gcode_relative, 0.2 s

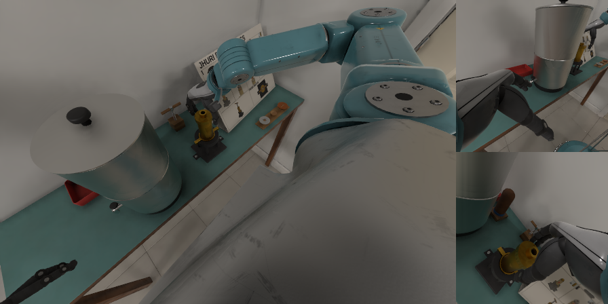R 437 -289 185, -1 -2 -100, 99 15 -1, 74, tips 15 2 124, 22 91 125, 4 91 125. L 313 205 152, -22 -63 -74, -94 33 0, 96, tips 15 12 123, 21 -106 124, 4 -106 125. Base. Camera 129 -52 568, 35 -40 -85, -76 -65 0

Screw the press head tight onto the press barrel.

T1 G91 G1 X-0.1 Y0.0 Z0.3 A0.3 B0.2 C18.7 S73.1
